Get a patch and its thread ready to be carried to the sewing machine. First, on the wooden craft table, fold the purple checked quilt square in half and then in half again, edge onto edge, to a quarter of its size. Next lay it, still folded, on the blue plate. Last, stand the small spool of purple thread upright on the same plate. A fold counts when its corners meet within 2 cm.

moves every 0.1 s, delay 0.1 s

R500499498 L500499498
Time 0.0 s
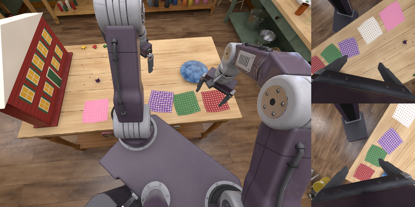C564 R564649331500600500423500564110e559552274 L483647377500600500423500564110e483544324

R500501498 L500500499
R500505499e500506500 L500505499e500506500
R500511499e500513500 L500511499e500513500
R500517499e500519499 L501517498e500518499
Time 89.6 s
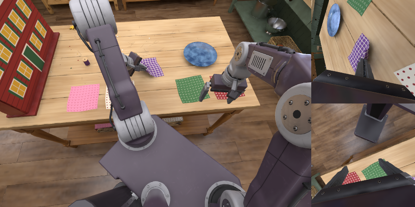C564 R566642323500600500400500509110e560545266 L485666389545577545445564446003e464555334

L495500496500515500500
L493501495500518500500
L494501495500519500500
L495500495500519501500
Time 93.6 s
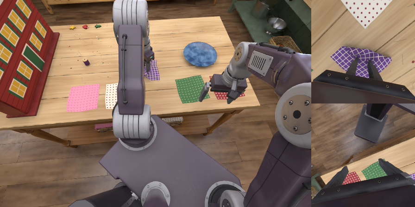C564 R566642322500600500400500509110e560545266 L485672392501600501434500575034e484561343

L485499485
L485499485
L484499484
L484499485
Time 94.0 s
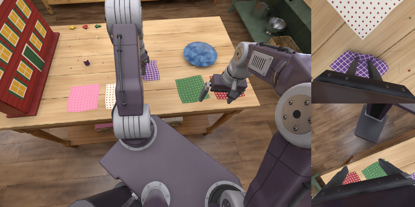C564 R566642322500600500400500509110e560545266 L479672386501600501433500575034e481559341

L485499486
L487499487
L492499491
hold
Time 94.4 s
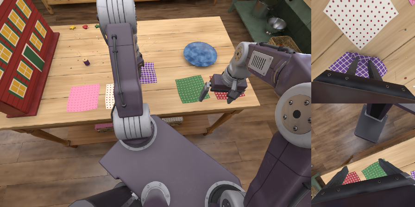C564 R566642323500600500400500509110e560545266 L473672381501600501433500575034e477556338

hold
hold
L499496498
L497493496
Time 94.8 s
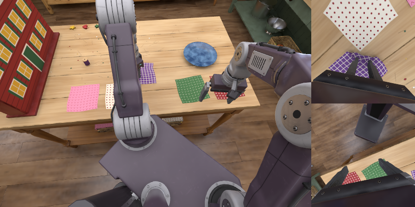C564 R566642322500600500400500509110e560545266 L473672381501600501433500575034e477556338

L496490495
L496486494
L495480494
L496476495500498501529
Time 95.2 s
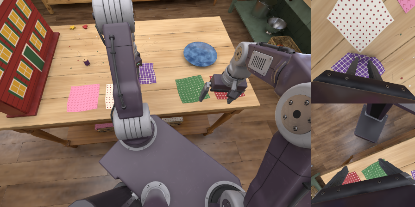C564 R566642322500600500400500509110e560545266 L471668379501600501433500575034e477553336

L502475499500487500500
L509476503500475500540
L513478505499470500528
L514481505499469499532
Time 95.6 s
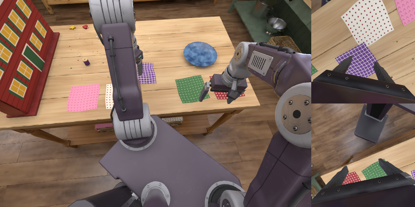C564 R566642323500600500400500509110e560545266 L473656380500600501414499552091e479548330

L513485506500469499500
L513489506500469499500
L513492505500469499500
L512495505500471500500
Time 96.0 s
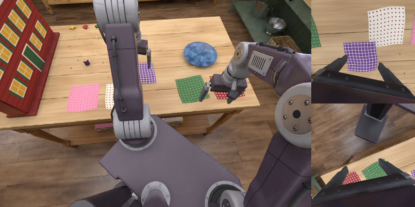C564 R566642323500600500400500509110e560545266 L479652383500600501400500508110e481547329

L508497503500482500500
hold
hold
hold
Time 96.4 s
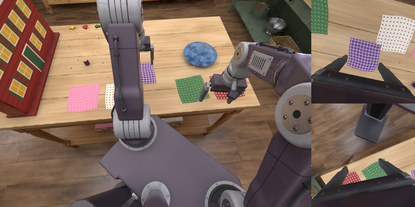C564 R566642323500600500400500509110e560545266 L481651384500600501400500492110e482548330

hold
L499519500500503500460
L498539502500505500460
L498544502500504500460
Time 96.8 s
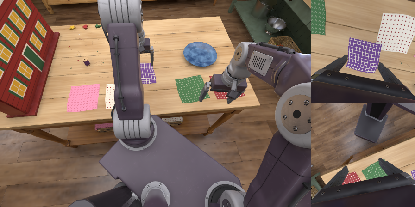C564 R566642323500600500400500509110e560545266 L480659384500600500400500495099e482551334

L499537500501502500461
L500526498
L501517498
L501510499
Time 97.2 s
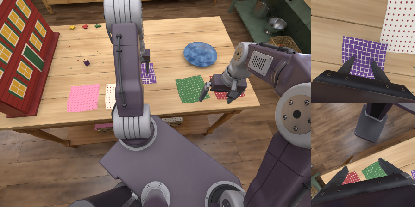C564 R566642322500600500400500509110e560545266 L480671384500600501400500497060e482556339

L500506499
L500503499
hold
hold
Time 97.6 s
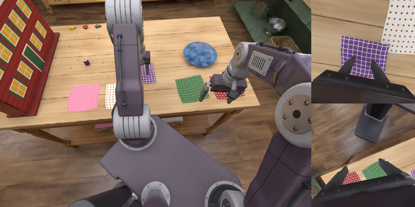C564 R566642323500600500400500509110e559545266 L480673385500600501400500497060e482558341

L500502499
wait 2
L500502499500500500490
L500502498500500500490
L500502499500500500490
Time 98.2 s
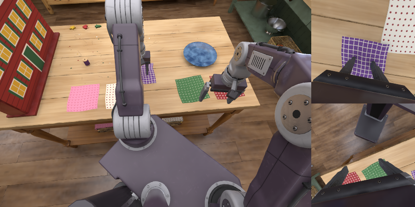C564 R566642323500600500400500509110e559545266 L480673385500600501400500497050e482558341

L500502499500500500490
L500502499500500500490
L500501498500500500490
L500500499500500500490
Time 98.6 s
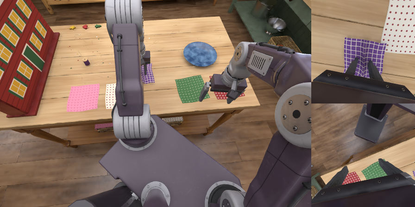C564 R566642323500600500400500509110e560545266 L480673385500600501400500497031e482558341

L500498499500500500490
L500497499500500500490
L500497499500500500490
L501497499500500500484
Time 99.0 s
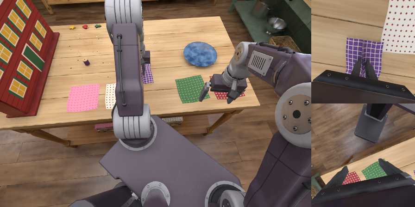C564 R566642322500600500400500509110e560545266 L480673384500600501400500497011e482558340

hold
L500498499
L500497499
L500492499
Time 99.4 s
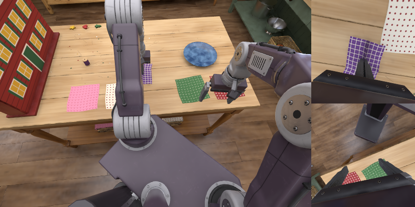C564 R566642322500600500400500509110e560545266 L480672384500600501400500497002e482557340

L501486499
L503480498
L506476498
L510475499
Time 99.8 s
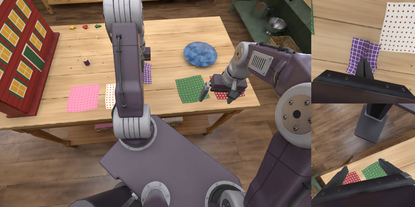C564 R566642322500600500400500509110e560545266 L482664384500600501400500497002e483553336

L514478499
L520486499
L525494500
L529501501
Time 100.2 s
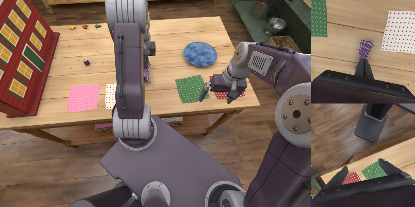C564 R566642323500600500400500509110e560545266 L490658385500600501400500497002e487551334

L531507500
L529513500501500503500
L525516500501500506500
L522519500500500509500
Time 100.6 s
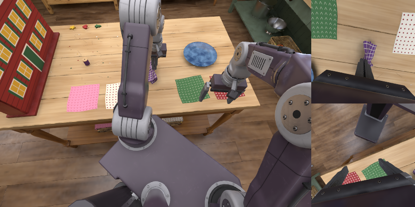C564 R566642323500600500400500509110e560545266 L502663385495600501400495497002e495555336

L519520500500500510500
L515517500500500510500
L511512499500500508510
L507506499501500504500
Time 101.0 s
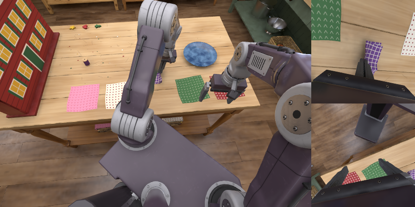C564 R566642322500600500400500509110e559545266 L508670385482598500402482497002e502561339

L504502499
L505500498500500497500
L509500499500500493500
L513499500501500490500
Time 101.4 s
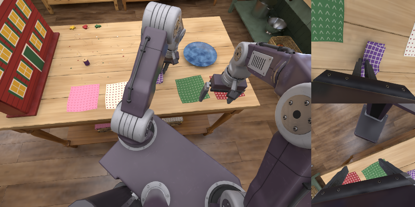C564 R566642322500600500400500509110e559545266 L510672385483598500402483497012e505563340

L515497500501500489512
L512488500501500490500
L506479499500500491524
L493474498
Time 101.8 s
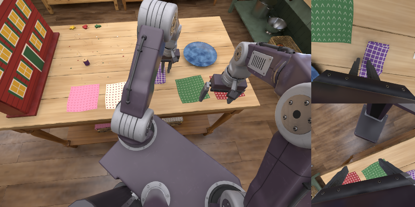C564 R566642322500600500400500509110e559545266 L515669386497600501400497497039e502560339

L481473497500500498524
L476474497
L477476498
L486484498
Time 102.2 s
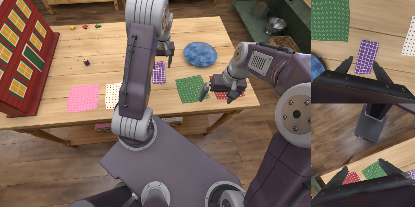C564 R566642323500600500400500509110e559545266 L508658385501600502400501497072e496553334

hold
L500499499
hold
L500500499500503500494
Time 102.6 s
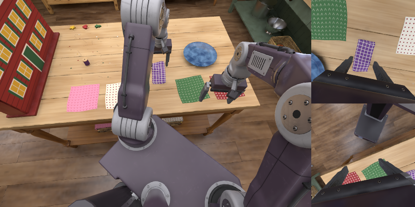C564 R566642323500600500400500509110e559545266 L506656385500600501400500497072e494551333

L500504500500518500500
L500509501500533501489
L500512501500540501500
L500512501500542500494
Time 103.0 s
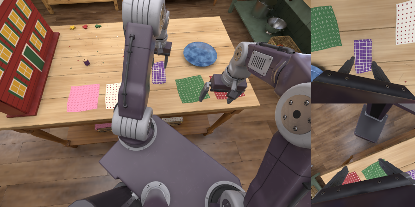C564 R566642323500600500400500509110e560545266 L506659386500600501404500529061e494553334

L500511501501542500500
L500511501501542500500
L500511501501542501500
L500511502501542501500
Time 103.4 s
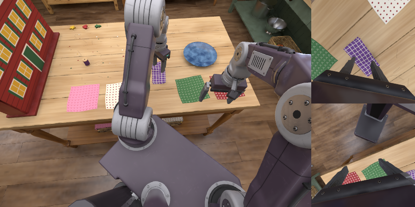C564 R566642322500600500400500509110e559545266 L506664387501600501439500580055e495555337

L501512502500542501500
L501512502500539500500
L500511500501525500500
L499510499501509500500
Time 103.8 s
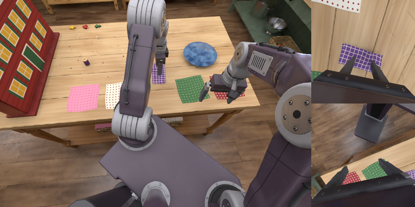C564 R566642322500600500400500509110e559545266 L506670388500600501495499600055e495560340

L500510499
L500509499
L500505499500500500497
hold
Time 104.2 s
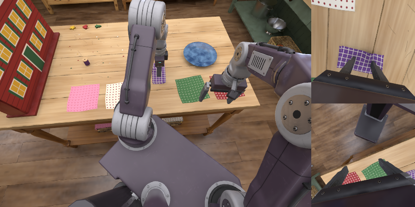C564 R566642323500600500400500509110e560545266 L506673389500600501497499600055e496561343

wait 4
L501505500
L501506500
hold
hold
hold
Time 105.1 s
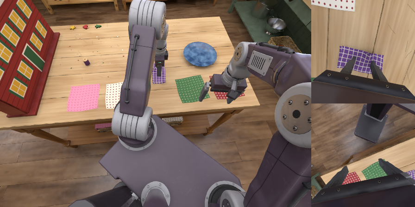C564 R566642323500600500400500509110e560545267 L506673389500600500497500600053e496562343

L500506499499500499492
L500506498
L500506496499499500490
L500506494499499500492
L501506493
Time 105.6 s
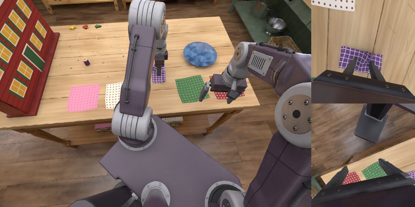C564 R566642323500600500400500509110e559545266 L505673388500600500497500600044e496562343

hold
hold
hold
L500506494499500499495
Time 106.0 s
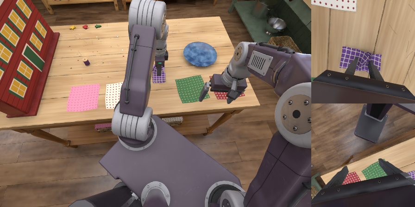C564 R566642323500600500400500509110e560545266 L506673387500600500496500600038e496561342

L499506493499500499490
L500506494
L500506495
L500506495
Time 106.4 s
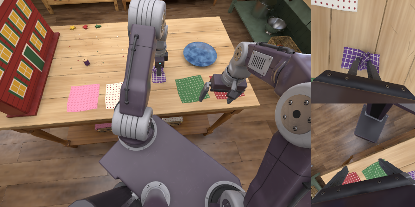C564 R566642323500600500400500509110e559545266 L506673386500600500497500600028e496560342

hold
hold
L500503495
L500500495499499500512
L500495496
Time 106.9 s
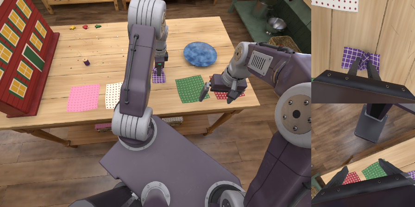C564 R566642323500600500400500509110e559545266 L506673386500600500497500600029e496560341

L500491495500500500540
L501490495500500500539
L501490494500500500540
L500493496500500500533
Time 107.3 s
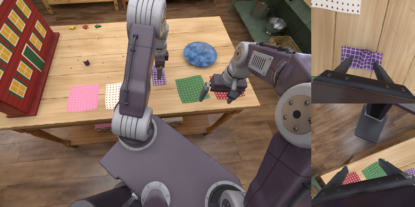C564 R566642322500600500400500509110e559545266 L506669384500600500496500600105e495557338

L500497497
L500499498
hold
hold
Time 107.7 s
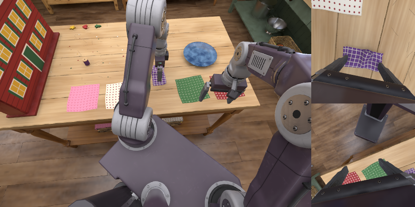C564 R566642323500600500400500509110e559545266 L506669383500600500496500600108e495557338

L499501496500498500500
L499504494500496500500
L499507495
L500509497
L500510499
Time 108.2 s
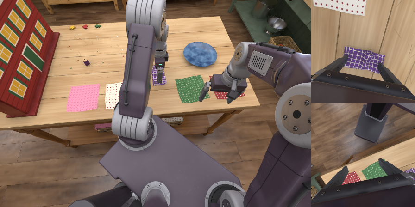C564 R566642323500600500400500509110e559545266 L505671382500600500493500600108e495557339

L500509499
L500506499
L500506499499500500500
hold
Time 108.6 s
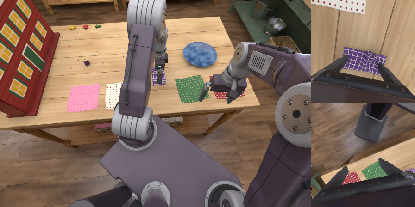C564 R566642323500600500400500509110e559545267 L505673383500600500493500600108e496558340

hold
L499506499499500500490
L499506499499500500490
L499506499499500500490
L500506499499500500490
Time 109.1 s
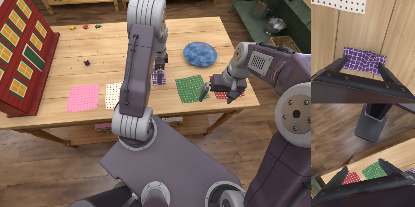C564 R566642323500600500400500509110e559545267 L505673383500600500493500600099e495558340

L499506499499500500490
L499506498499500500490
L499506498499500500490
L500506498499500500490
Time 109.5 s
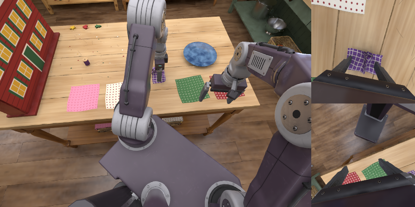C564 R566642323500600500400500509110e559545267 L505673383500600500493500600080e495558340

R500500500 L500506498499500500490
L500506498499500500490
hold
L500506498499500500497
